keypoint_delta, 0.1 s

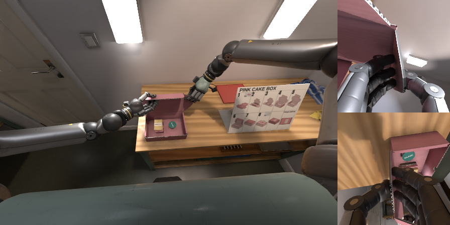R 123 489 459, -49 86 -12, 7 -10 -99, 0, tips 0 -11 145, 23 5 146, 0 5 147, -23 4 147. L -79 439 409, 67 16 73, -2 -97 24, 0, tips 0 13 145, 23 -6 147, 0 -4 144, -23 0 145. Base. Head -4 54. Camera 1503, 0 81 59, 100 0 0

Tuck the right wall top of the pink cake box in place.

R500500500t500511495i500494497m500493497r500493497 L499524498500473501499474508t500487494i500510496m500500501r500503499 B500500500
